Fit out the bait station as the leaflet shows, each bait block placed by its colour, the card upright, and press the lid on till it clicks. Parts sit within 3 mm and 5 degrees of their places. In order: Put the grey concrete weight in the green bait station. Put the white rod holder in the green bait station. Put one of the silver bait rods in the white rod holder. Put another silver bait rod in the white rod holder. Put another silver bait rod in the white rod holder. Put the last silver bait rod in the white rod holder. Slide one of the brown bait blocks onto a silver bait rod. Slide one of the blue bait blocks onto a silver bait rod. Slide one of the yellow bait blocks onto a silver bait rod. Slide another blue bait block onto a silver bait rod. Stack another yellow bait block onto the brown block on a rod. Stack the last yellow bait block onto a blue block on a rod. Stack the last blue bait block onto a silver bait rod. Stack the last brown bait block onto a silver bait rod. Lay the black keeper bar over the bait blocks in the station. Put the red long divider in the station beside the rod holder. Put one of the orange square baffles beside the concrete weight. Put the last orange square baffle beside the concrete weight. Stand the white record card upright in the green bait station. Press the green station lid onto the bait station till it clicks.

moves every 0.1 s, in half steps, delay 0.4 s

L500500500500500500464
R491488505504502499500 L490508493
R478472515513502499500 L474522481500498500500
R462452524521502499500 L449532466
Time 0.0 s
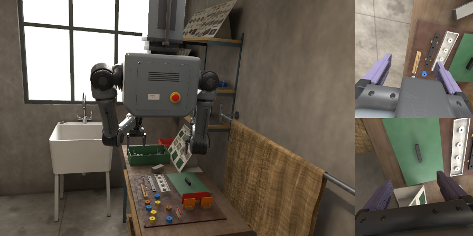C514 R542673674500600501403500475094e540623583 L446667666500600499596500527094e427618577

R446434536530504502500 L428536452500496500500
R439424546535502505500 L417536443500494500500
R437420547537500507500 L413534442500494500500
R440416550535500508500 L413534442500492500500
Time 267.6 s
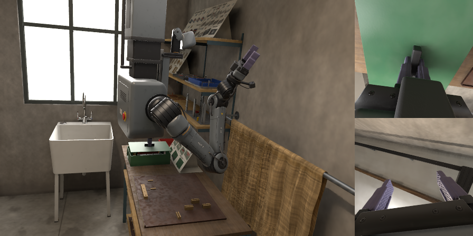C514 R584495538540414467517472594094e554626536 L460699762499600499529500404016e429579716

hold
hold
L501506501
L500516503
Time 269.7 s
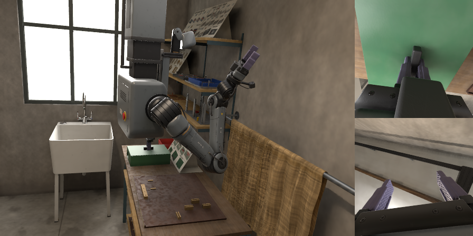C514 R584496538540414467517472594094e554626536 L459708764499600499530500405016e435584716

L496512498
L496506498
L497504500
hold
hold
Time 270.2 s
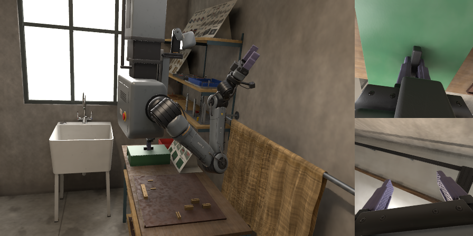C514 R584495538540414467517472594094e554626536 L459708764499600500530500405016e434584716

L496506498500500500520
hold
hold
hold
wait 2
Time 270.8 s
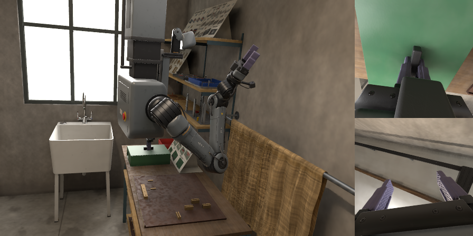C514 R584495538540414467517472594094e555626536 L459708764499600500530500405016e434584716

L497498503
L500482503
L501458501
L500436500
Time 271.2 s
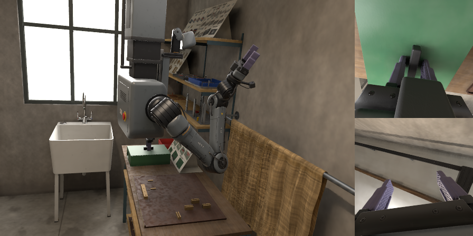C514 R584495538540414467517472594094e554626536 L459708764499600500530500405035e434584716

L499426501500500500524
L500424500
L501434499
L500452500
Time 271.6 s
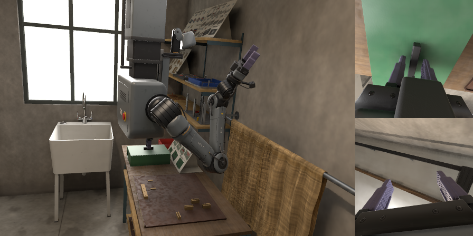C514 R584495538540414468517472595094e555626536 L459699764499600500530500405036e429579716

L501472501
hold
hold
hold
